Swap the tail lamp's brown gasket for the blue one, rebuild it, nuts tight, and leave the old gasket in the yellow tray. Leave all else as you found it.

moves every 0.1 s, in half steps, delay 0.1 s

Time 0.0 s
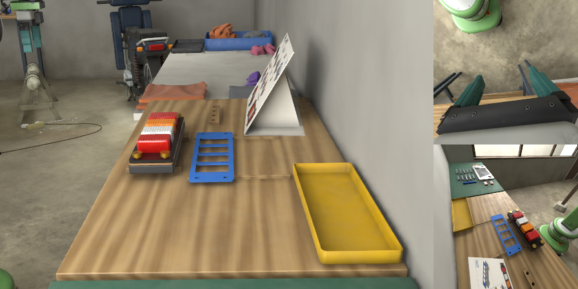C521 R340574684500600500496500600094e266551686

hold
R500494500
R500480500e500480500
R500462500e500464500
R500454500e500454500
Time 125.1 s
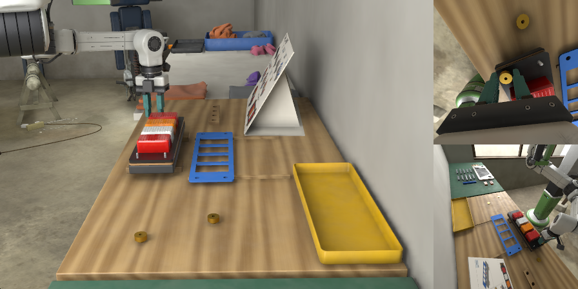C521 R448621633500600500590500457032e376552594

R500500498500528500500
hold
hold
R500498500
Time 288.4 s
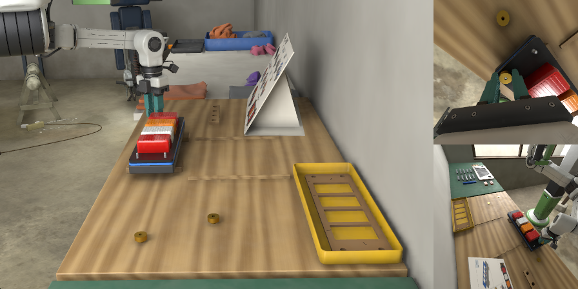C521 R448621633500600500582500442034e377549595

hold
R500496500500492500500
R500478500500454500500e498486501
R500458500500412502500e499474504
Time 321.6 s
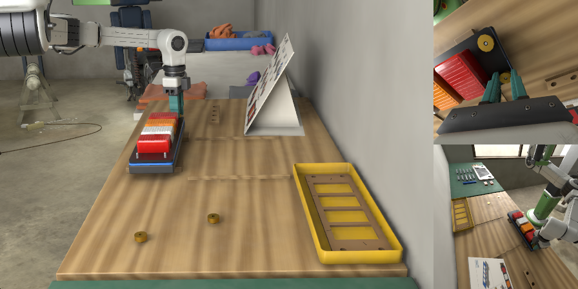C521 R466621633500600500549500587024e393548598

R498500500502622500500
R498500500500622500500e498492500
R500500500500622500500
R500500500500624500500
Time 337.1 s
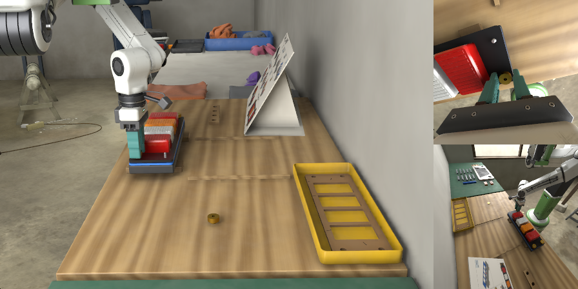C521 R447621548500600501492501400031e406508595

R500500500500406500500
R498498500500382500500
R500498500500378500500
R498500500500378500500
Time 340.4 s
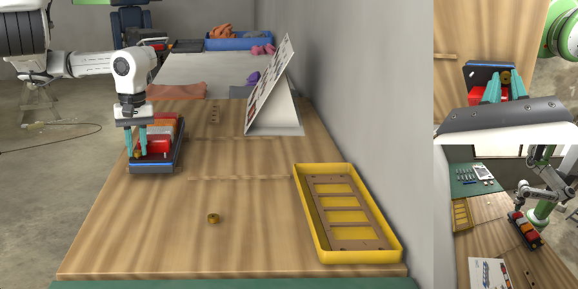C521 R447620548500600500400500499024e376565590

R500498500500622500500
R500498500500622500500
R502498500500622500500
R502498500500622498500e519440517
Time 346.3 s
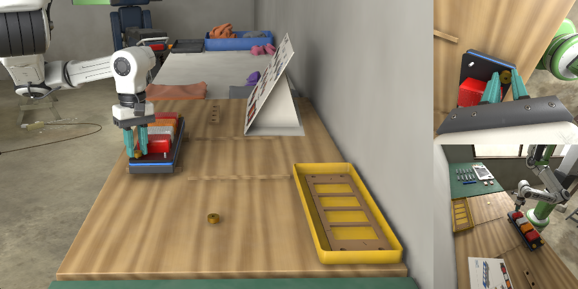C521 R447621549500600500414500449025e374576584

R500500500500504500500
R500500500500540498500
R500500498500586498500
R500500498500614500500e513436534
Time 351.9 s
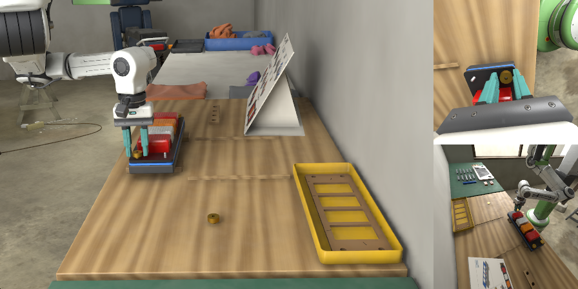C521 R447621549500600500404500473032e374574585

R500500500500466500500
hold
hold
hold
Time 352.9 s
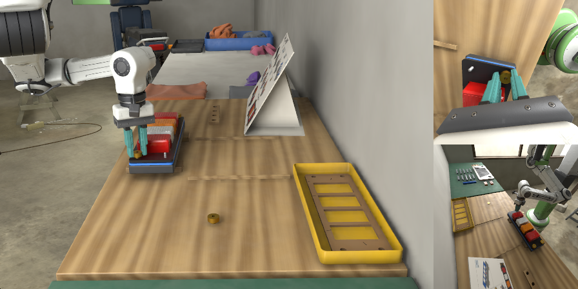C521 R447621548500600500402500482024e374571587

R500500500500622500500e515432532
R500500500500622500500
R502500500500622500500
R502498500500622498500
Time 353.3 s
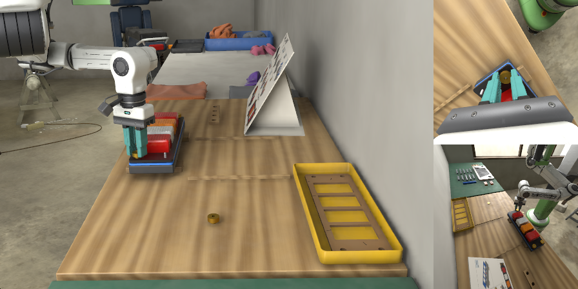C521 R447621549500600500424500565024e378558593

R502498500500622498500e521440517
R502498500500622498500
R502498500500620498500
R502498500500622498500e524442512
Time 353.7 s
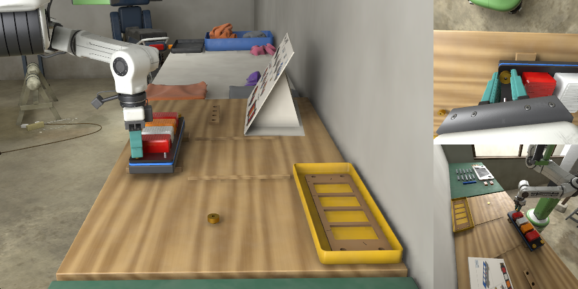C521 R447621549499600500502500600024e382546596

R502498500500622498500
R502498499500622498500
R502498499500622498500
R502498499500622498500
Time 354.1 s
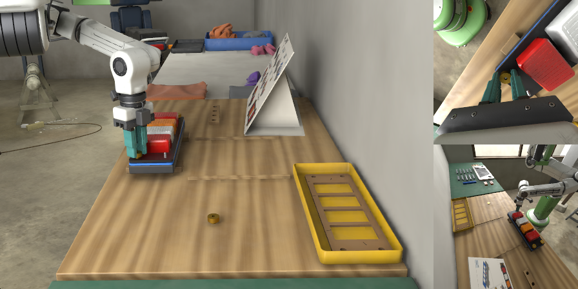C521 R447621549499600500579500561024e387535598

R502498499500622498500e528448503
R500498498500622498500
R500498498500622498500
R500498498500622500500
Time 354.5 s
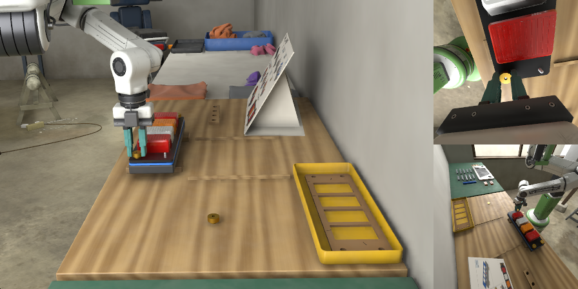C521 R447621549500600501594501466024e393525598

R500498498500622500500
R500498498498622500500
R500498498500622500500
R500498498500622500500
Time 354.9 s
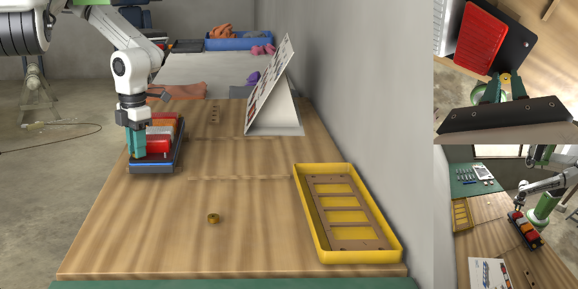C521 R447621549500600501543501410024e399516597

R500498500500614500515
R500498500500572500508e520472494
hold
R500498500500504500500
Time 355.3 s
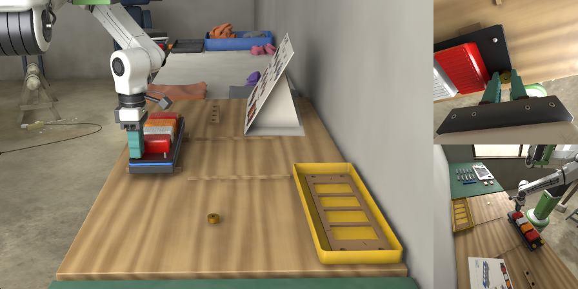C521 R447621549500600501490501400024e403511596

hold
hold
R500500500500492500500
R500500500500450500500
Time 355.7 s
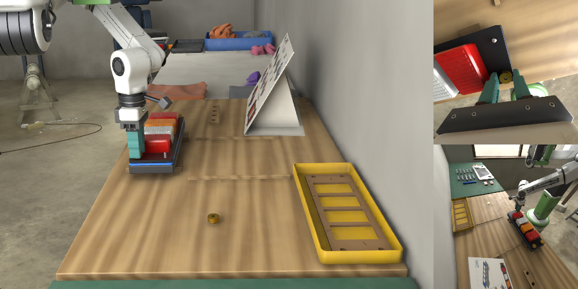C521 R447621549500600500492500400032e403511596

R500500500500406500500
R498500500500382500500
R500500500500378500500
R500500500500378500500
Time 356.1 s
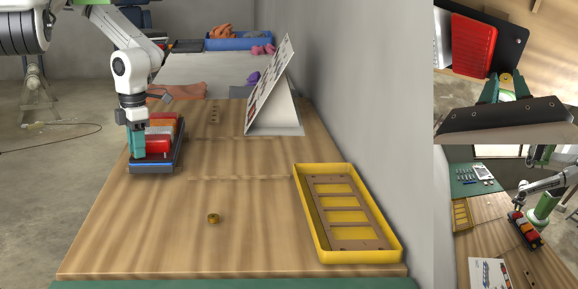C521 R447621549500600500572500431032e397519598

R500500500500378500500
R500500500500380500500
R500502500500380500500
R500500500500378500500e478542499
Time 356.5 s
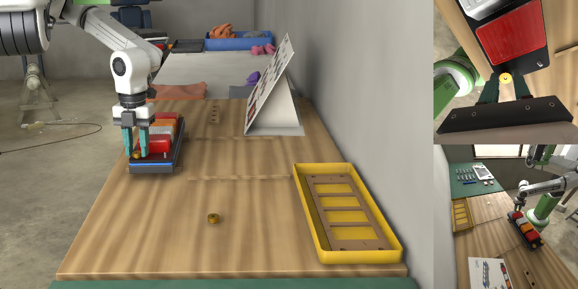C521 R447621549500600500600500501032e390528598

R500500498500378500500
R498500500500378500500
R500500500500378500500
R500500500500378502500
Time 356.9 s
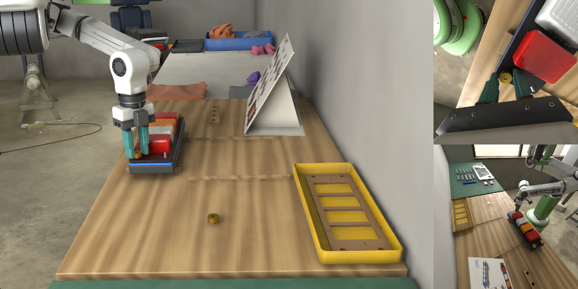C521 R447621549500600500562500578032e385538598

R500500498500378502500
R500500500500378500500
R500500500500380500500e482548488
R500500500500380500500
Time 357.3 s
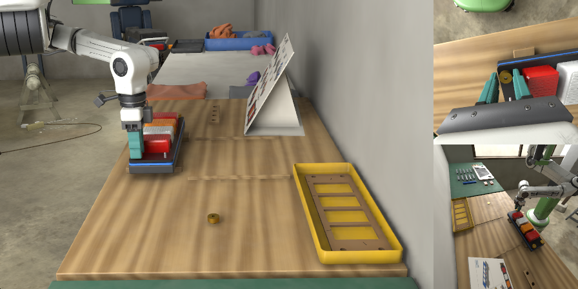C521 R447621549500600500468500595032e380549595

R500500500500378502500
R500498500500378500500
R500500500500378500500
R498500500500378500500
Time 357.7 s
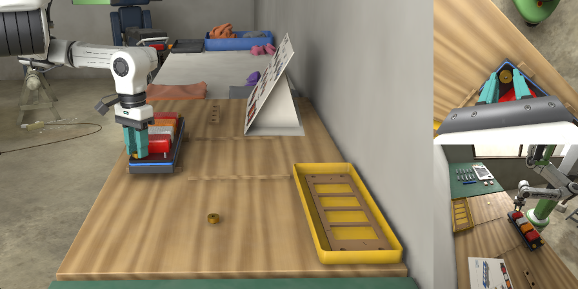C521 R447621549500600500406500534032e376562591

R500500500500378502500e491558475
R500500498500380502500
R500500500500388500468
R500500500502428500500
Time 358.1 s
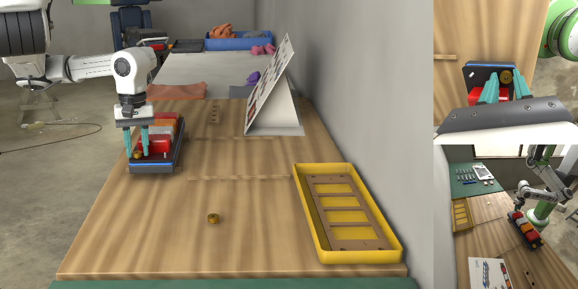C521 R447621549500600500408500461032e374575585

R500500500502472500500
R500500500500496500500
hold
hold
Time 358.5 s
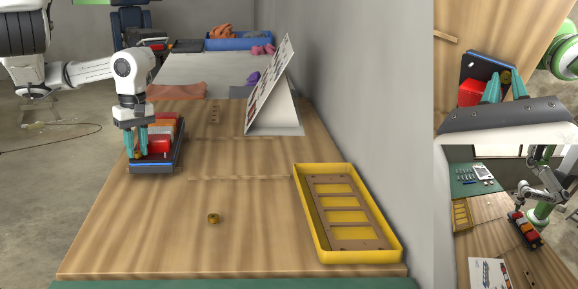C521 R447621549500600500414500449025e374577584

R500498500500508500500
R500498500500550500500
R500498500500594500500e509444531
R500498500500616500500
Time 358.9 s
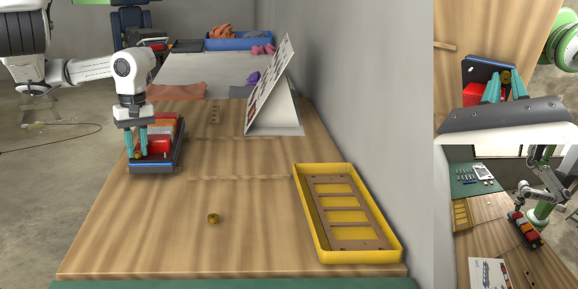C521 R447621549500600500402500482025e374571587

R500498500500622500500
R500498500500622500500e516434528
R500498500500622498500
R500498500500622498500
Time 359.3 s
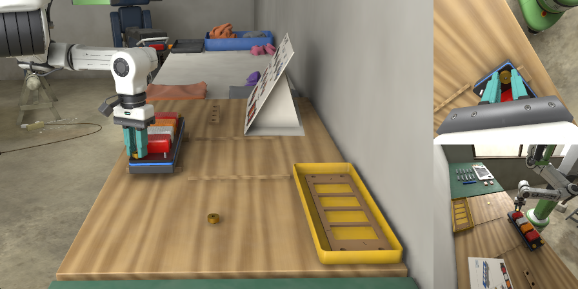C521 R447621549500600500432500573025e377558593

R500498500500622498500
R500498500500622500500e523438518
R500498500500622500500
R500498500500622500500
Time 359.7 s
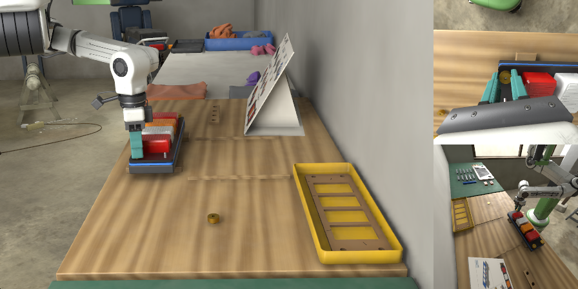C521 R447621549500600500503500600025e382546596

R500498500500622500500
R500498500500622498500
R500498500500620498500e527444508
R500498500500622500500
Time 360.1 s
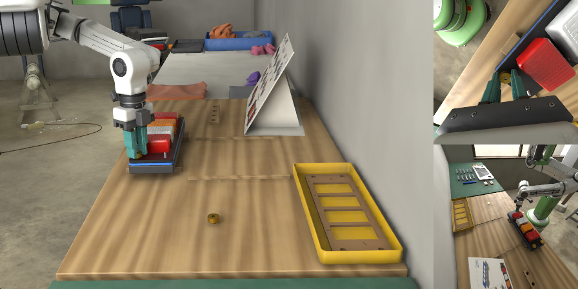C521 R447621549500600500579500561025e387535598

R500498500500622500500
R500498500500622498500
R500498500500622498500
R500498500500622498500
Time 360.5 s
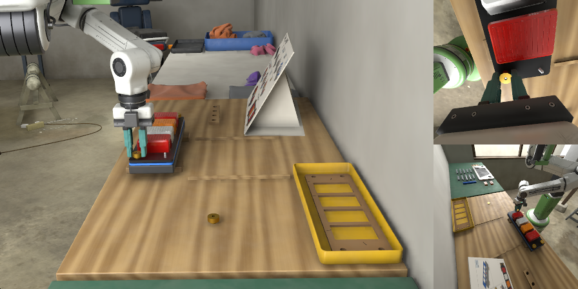C521 R447621549500600500597500477025e393525598

R500498500500622498500
R500498500500622498500
R500498500500622500500
R500498500500622500500
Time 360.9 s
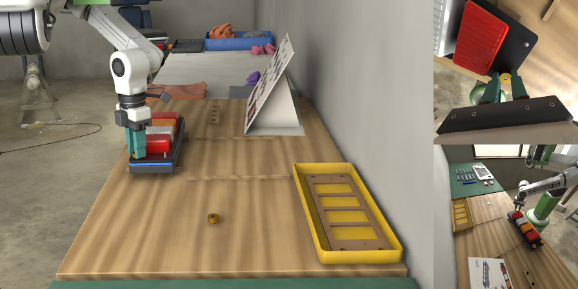C521 R447621549500600500544500410024e399517597

R500498500500616500500e535458490
R500498500500576500500
R500498500500532500500
hold
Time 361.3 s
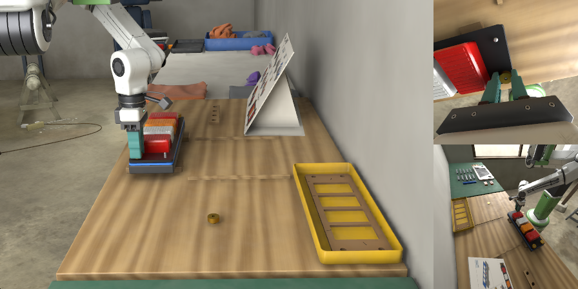C521 R447621549500600500491500400025e403511596

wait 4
R500496500
hold
hold
R500496500500500500514
R500496500500500500508
hold
hold
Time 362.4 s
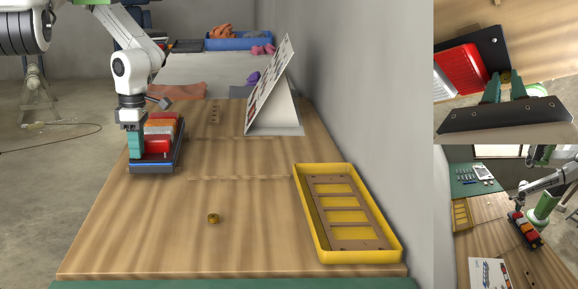C521 R447621549500600500490500400025e404511596

hold
hold
R500486498500490500500e483502502
R500460498500470500500e461498501
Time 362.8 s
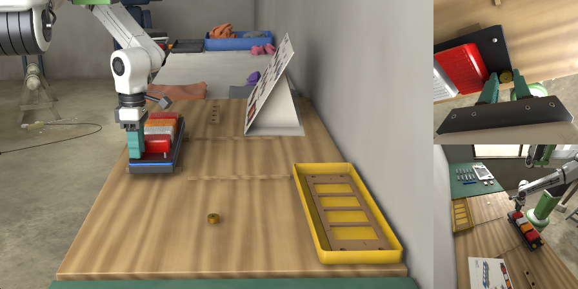C521 R447620549500600500493500400033e402511596

R501442496500454500500e458486496
R507440489500450500500
R510456486500462500500e495490495
R506480491500480500500e486524505
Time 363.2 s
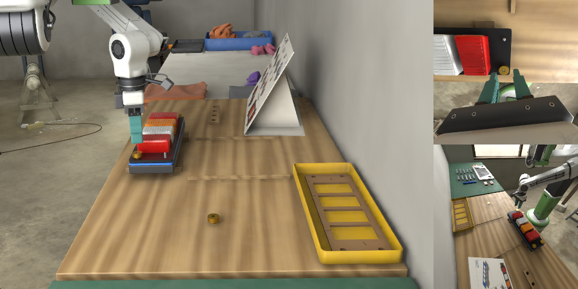C521 R448608547500600500524500403033e397507595

R502496499e477550511
Re475558511
Re475562509
R503500497500498500503e480564508
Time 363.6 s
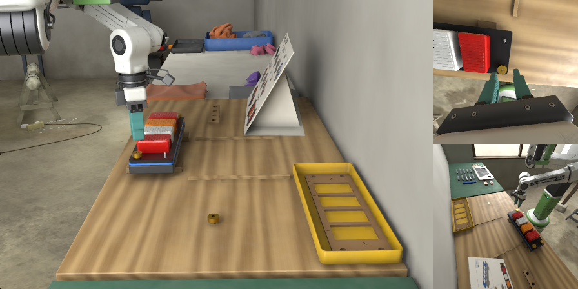C521 R449608546500600500527500404033e391519597

R524492469500482500500e535548508
R548484437502462500500
R563486418501452502500
R568494413500450500500e640566490
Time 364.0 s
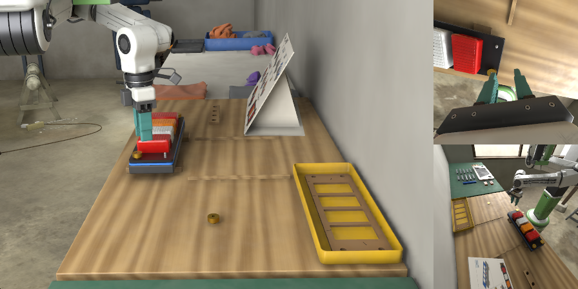C521 R459606533500600501552501415036e408527598

R568500411500450500500e628612479
R568500413500450500500e624610463
R568500413500450500500e627568448
R568502413500450500500
